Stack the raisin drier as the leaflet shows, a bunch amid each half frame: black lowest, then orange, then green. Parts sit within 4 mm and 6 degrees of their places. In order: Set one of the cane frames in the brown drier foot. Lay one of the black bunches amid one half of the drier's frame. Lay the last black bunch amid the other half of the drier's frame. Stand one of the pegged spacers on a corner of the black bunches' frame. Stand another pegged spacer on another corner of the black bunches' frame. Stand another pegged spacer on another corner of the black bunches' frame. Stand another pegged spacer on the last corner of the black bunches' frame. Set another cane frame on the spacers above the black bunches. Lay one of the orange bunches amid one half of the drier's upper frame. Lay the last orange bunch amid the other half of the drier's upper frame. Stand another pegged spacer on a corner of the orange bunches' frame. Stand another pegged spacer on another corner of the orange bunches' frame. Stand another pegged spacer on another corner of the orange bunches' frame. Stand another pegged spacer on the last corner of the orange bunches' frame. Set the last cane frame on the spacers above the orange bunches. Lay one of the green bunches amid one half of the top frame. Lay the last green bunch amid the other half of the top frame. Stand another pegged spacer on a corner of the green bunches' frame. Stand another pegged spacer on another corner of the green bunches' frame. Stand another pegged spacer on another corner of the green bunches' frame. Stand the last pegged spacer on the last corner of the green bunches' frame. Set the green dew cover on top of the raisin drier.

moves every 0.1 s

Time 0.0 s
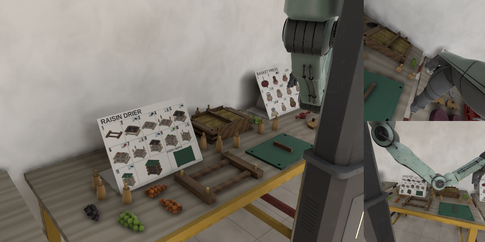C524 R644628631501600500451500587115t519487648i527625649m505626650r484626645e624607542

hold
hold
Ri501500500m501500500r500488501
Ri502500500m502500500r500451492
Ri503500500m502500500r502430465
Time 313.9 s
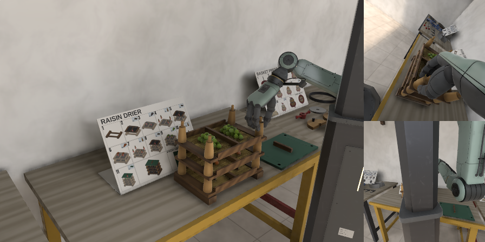C524 R579637547500600501412500452023t519534648i531576650m508577649r486552568e678599531

R500498500t500493500i500508500m500507500r500498503
R500488500t500494500i500508500r500499506
R500477501r500499506
R502464504500499500500m500502501r500499506
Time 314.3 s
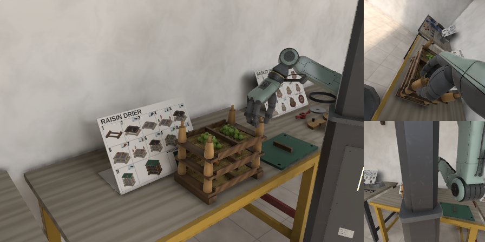C524 R579632547499600502412500452037t519528648i531584650m508584649r487551573e677600531

R506457509r500498505
R513465517500498500500r500498505
R520481525499497499500r500499503
R524503531499497499500
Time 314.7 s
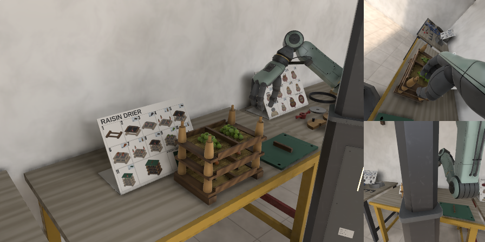C524 R585618554499600501414499449038t519527648i531584650m508585650r487548579e672600533

R525522534500497499500
R526534532500497499500
R527538530501497499500
R527540530501497499500
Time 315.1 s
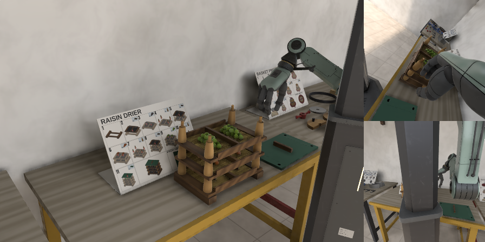C524 R596630568499600500416499446039t519527648i531584650m508585650r487548580e674600531

R527540531501496499500
R527540531501496499500
R526539531501497499500
R525539531501497499500
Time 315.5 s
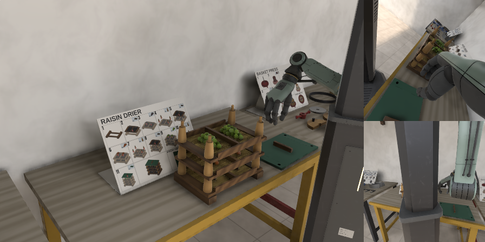C524 R608647581499600500419499441039t519527648i531584650m508585650r487548580e672600532

R525539531501497499500
R525539530501497499500
R525540529501497499500
R522539525501497499500
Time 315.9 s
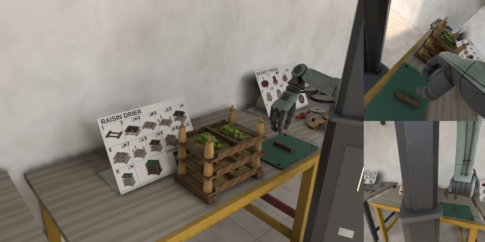C524 R618664594499600500422499438039t519527648i531584650m508585650r487548580e669600539

R517535520
R510527511501499499500
R504517503
R500508499
